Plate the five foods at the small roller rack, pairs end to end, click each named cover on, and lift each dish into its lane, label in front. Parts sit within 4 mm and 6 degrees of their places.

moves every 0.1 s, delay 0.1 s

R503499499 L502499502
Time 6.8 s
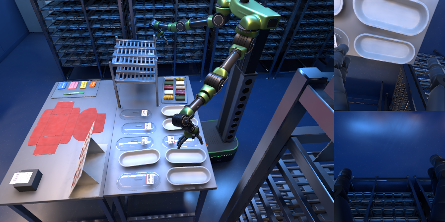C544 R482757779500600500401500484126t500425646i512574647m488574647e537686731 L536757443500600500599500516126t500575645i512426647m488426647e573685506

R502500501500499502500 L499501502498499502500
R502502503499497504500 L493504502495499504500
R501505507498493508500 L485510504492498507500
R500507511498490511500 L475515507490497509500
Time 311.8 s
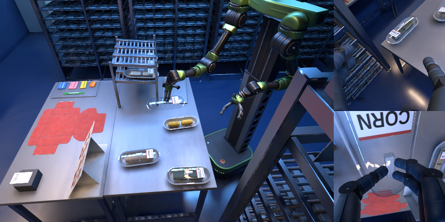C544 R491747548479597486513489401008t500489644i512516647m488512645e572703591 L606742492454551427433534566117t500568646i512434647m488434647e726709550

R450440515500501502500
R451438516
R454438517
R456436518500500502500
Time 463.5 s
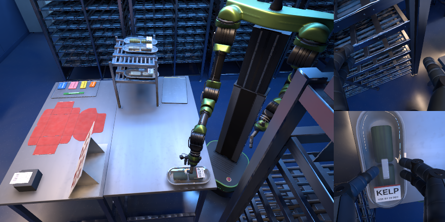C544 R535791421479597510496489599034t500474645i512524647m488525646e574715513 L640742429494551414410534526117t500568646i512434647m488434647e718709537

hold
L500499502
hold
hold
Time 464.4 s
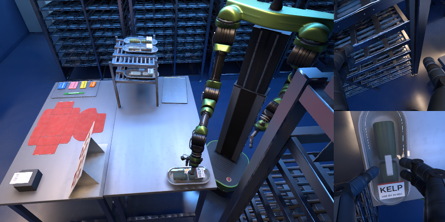C544 R536791421480597509496490599034t500474645i512524647m488525646e574715513 L640742429494551414410534526117t500568646i512434647m488434647e718709537

hold
hold
hold
R502505501
R504512502500501500500
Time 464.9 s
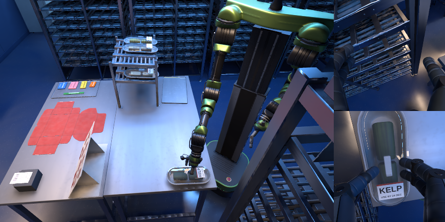C544 R535791421480598509496490599034t500474645i512524647m488525646e574715513 L640742429494551414410534526117t500568646i512434647m488434647e718709537

R505522502
R505528502
R503527501
R502522500
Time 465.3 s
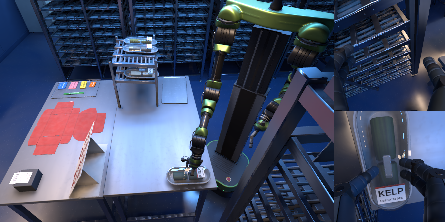C544 R537798422480597510497489599034t500474645i512524647m488525646e573714511 L640742429494551414410534526117t500568646i512434647m488434647e718709537

R501513501
R501506501
hold
Rt500503500i500496500m500496500
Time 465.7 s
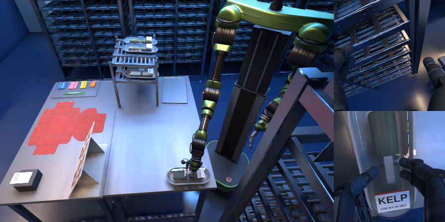C544 R537802421480597510497490599033t500475645i512524647m488525646e573712509 L640742429494551414410534526117t500568646i512434647m488434647e718709537

Rt500511500i500488500m500488500
Ri500488500
Rt500511500i500493500m500489500
Rt500507498i500494498m500494498
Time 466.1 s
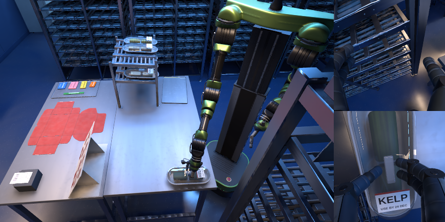C544 R537803421480598509497490599015t500483645i512516647m488516647e573713509 L640742429494551414410534526117t500568646i512434647m488434647e718709537

Rt500516492i500486494m500486494
Rt500526484i500477489m500479489
R500498501t500524486i500480490m500481490
R500496501t500519491i500483493m500484493
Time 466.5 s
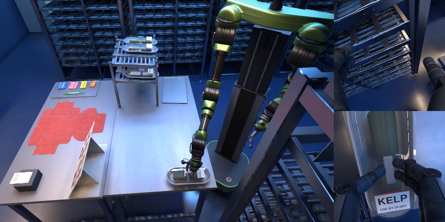C544 R537803421480598510497490599010t500487644i512513646m488513646e573712509 L640742429494551414410534526117t500568646i512434647m488434647e718709537

R500493501
R500491501t500522489i500480492m500481492
Rt500525486i500478490m500478490
Rt500528484i500475488m500476489
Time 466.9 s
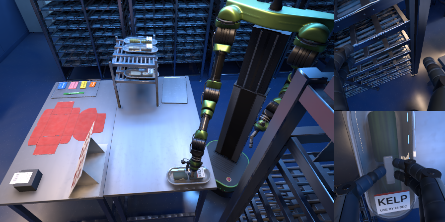C544 R537802422480598510497489599010t500486644i512513646m488513646e573713510 L640742429494551414410534526117t500568646i512434647m488434647e718709537

R500495500i500476488
Rt500527484m500477489
Rt500527485i500477489
hold
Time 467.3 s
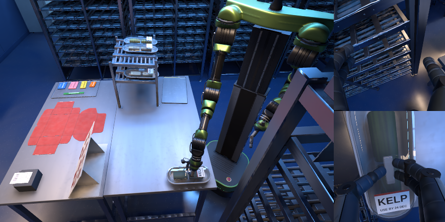C544 R537801421480598510497489599010t500487644i512513646m488513646e573713510 L640742429494551414410534526117t500568646i512434647m488434647e718709537

Rt500526486m500478490
R501495501
R501492501500500501500
R501485502
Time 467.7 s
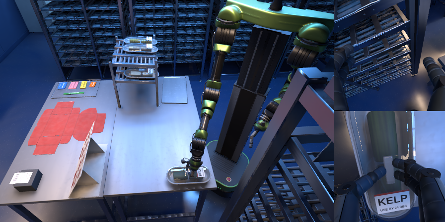C544 R537800421480597510497489599010t500486644i512513646m488513646e573713510 L640742429494551414410534526117t500568646i512434647m488434647e718709537

R501477502
R501468502
R500460501500499500500
R497451500500498500500
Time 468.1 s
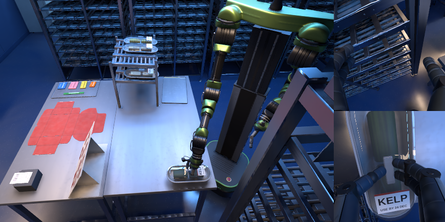C544 R537793421479597510497490599010t500487644i512513646m488513646e575716514 L640742429494551414410534526117t500568646i512434647m488434647e718709537

R494444500500497500500t500525487i500478490
R488438499500494501500
R482435499501492501500m500479490
R476434498501490501500
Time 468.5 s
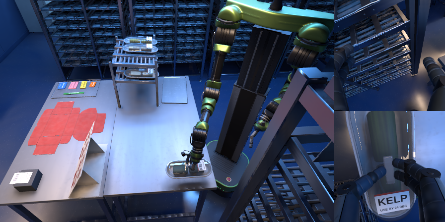C544 R534773421478597508492490599010t500486644i512513646m488513646e574716515 L640742429494551414410534526117t500568646i512434647m488434647e718709537

R473434497501488501500i500478489
R471435496500487501500
R470435496500487501500
R470435496500487501500
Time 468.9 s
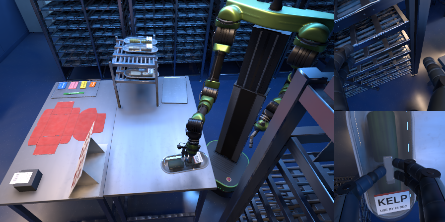C544 R526755420476597506480489597010t500486644i512513646m488513646e568713511 L640742429494551414410534526117t500568646i512434647m488434647e718709537

R470435497501487501500
R470435497501487501500
R470435497500487501500
R470435497500486501500
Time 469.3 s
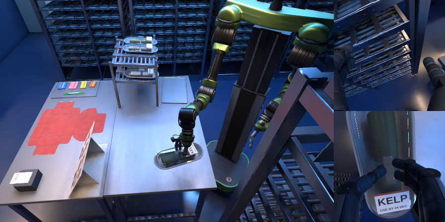C544 R516735418475597503466488593010t500486644i512513646m488513646e561706505 L640742429494551414410534526117t500568646i512434647m488434647e718709537

R470435497500487501500
R471435497500487501500
R471435497500487501500
R471435497500486501500
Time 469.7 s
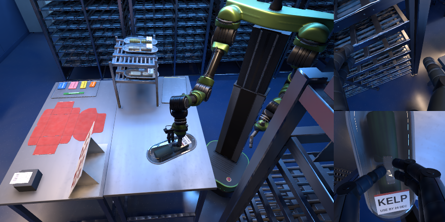C544 R506714416474596499452488587010t500486644i512513646m488513646e552695498 L640742429494551414410534526117t500568646i512434647m488434647e718709537

R471435497500487501500
R472436497500487501500
R473440498500488502500
R476446498500489501500
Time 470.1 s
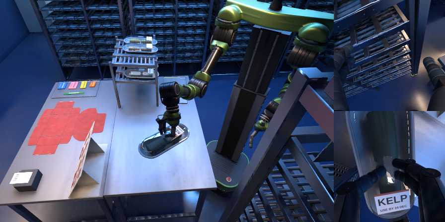C544 R496694415473596495440487579010t500486644i512513646m488513646e542681492 L640742429494551414410534526117t500568646i512434647m488434647e718709537

R479452499500491501500
R483460499500492501500
R487468499500494501500
R491476500500495501500
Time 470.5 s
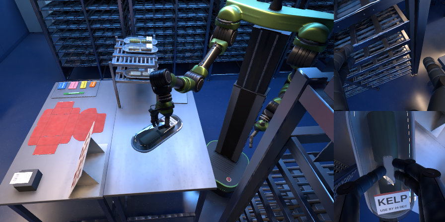C544 R489680414473596492432486572010t500486644i512513646m488513646e536669489 L640742429494551414410534526117t500568646i512434647m488434647e718709537

R495483500
R498489501
hold
hold
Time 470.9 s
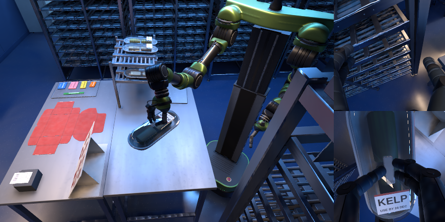C544 R486675414473596492430486570010t500486644i512513646m488513646e535665489 L640742429494551414410534526117t500568646i512434647m488434647e718709537

hold
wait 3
R503497502
hold
hold
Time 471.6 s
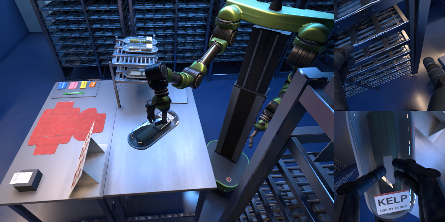C544 R487675414472596492430486570010t500486644i512513646m488513646e535665489 L640742429494551414410534526117t500568646i512434647m488434647e718709537

Rt500524488
hold
hold
B499499497
B495496489
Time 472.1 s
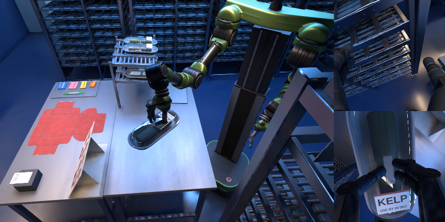C544 R487675414472596492430486570010t500486644i512513646m488513646e535665489 L640742429494551414410534526117t500568646i512434647m488434647e718709537

B489491478
B483486466
R500496508 B478482455
B474479446
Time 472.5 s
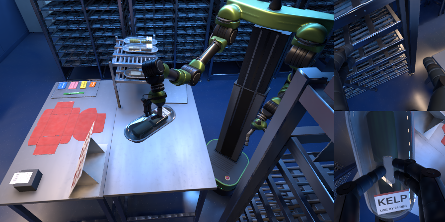C544 R477675432472596494436485575010t500486644i512513646m488513646e530666509 L631743436487551415412534534117t500568646i512434647m488434647e717708539

B469476438
B466473431
B464472426
B462471423
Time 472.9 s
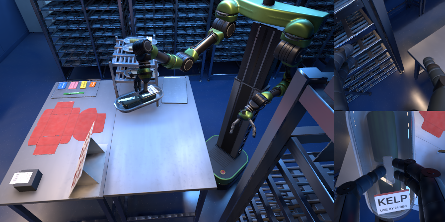C544 R459675486471596499451486586010t500486644i512513646m488513646e525665551 L611742459471551419420534550117t500568646i512434647m488434647e715708543

B461471422
B462471422
B463472425
B465474430
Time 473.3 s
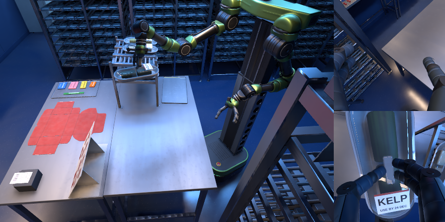C544 R451675560472596507475486596010t500486644i512513646m488513646e531665599 L591742495451550429436534569117t500568646i512434647m488434647e713709547

B469476437
B473479444
B478482453
B483486464
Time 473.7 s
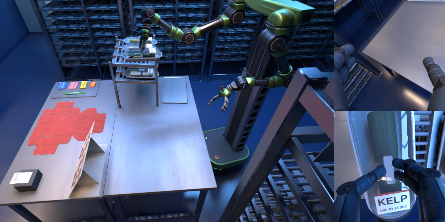C544 R457675608474596511492486599010t500486644i512513646m488513646e542665633 L584742521440550438448534578117t500568646i512434647m488434647e713709551

B489490476
B494495488
hold
hold
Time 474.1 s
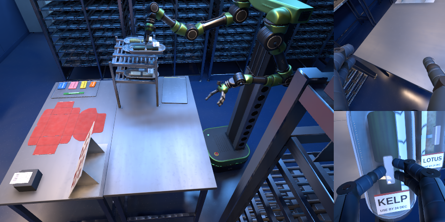C544 R460675621474596512497486599010t500486644i512513646m488513646e546665642 L583742528437550441452534581117t500568646i512434647m488434647e713709552

hold
hold
hold
hold
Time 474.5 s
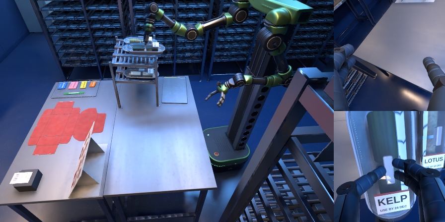C544 R460675619474596513496486599010t500486644i512513646m488513646e546665642 L582743526437551441452534581117t500568646i512434647m488434647e713709552

hold
hold
hold
hold
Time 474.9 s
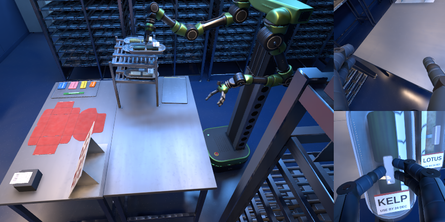C544 R460675620474596513497486599010t500486644i512513646m488513646e546665642 L583742527437550441452534581117t500568646i512434647m488434647e713709552

hold
hold
hold
R498502501
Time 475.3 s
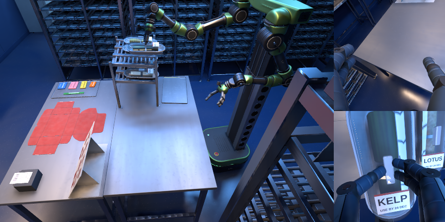C544 R460675620474596513497486599010t500486644i512513646m488513646e546665642 L583742527437551441452534581117t500568646i512434647m488434647e713709552

R492507501500500501500
R483514502499500502500
R476520503
R471526504499499503500
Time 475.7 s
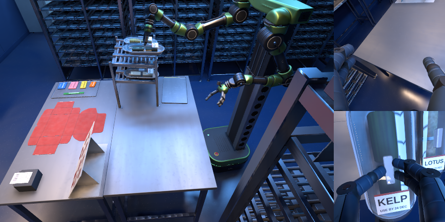C544 R455679620473596512497487599010t500486644i512513646m488513646e546663643 L583742527437551441452534581117t500568646i512434647m488434647e713709552

R470530504499499503500
R477530503
R486527502
R496522501
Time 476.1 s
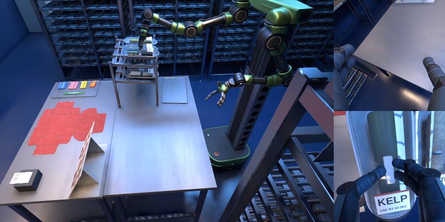C544 R446690621471595511496487599010t500486644i512513646m488513646e544659644 L582742527437551441452534581117t500568646i512434647m488434647e713709552

R502516501
hold
R504503501500500501500
R503499500
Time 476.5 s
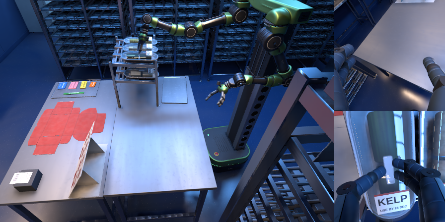C544 R446694622471595511496487599010t500486644i512513646m488513646e545662644 L583742527437551441452534581117t500568646i512434647m488434647e713709552

hold
Rt500523488m500478489
hold
hold
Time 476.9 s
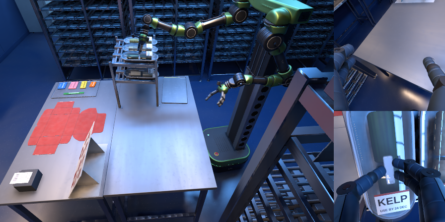C544 R446695622470595511496487599010t500486644i512513646m488513646e545662644 L583742527437551441452534581117t500568646i512434647m488434647e713709552

R503498500
R503499500
R503500500
R503501500t500519491i500481491m500482492
Rt500508497i500493497m500493497
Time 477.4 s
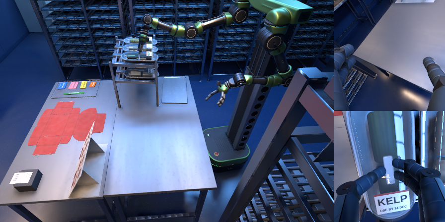C544 R446695622470595511496487599010t500486644i512513646m488513646e545663644 L583742527437551441452534581117t500568646i512434647m488434647e713709552

R502498500t500499500i500501500m500501500
R502497500t500498500i500502500m500502500
R502496500
R502494500
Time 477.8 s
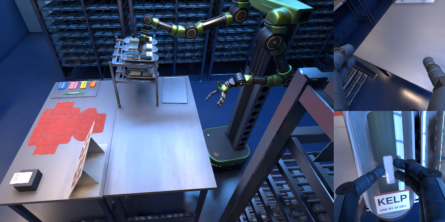C544 R446695621470595511496487599015t500484644i512515647m488515646e545663644 L583742527437551441452534581117t500568646i512434647m488434647e713709552

R502494500
R502493500
R502493501t500497500i500503500m500503500
R502493501t500498500i500504500
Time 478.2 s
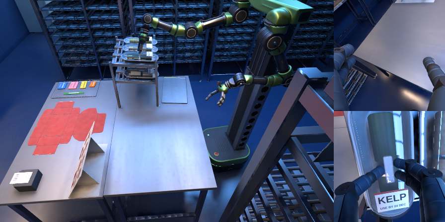C544 R446693621470595511496487599015t500484644i512515646m488515646e545662644 L583742527437551441452534581117t500568646i512434647m488434647e713709552

R501494501t500497500i500505500m500505500
R501495500t500497501
Rt500497501
hold
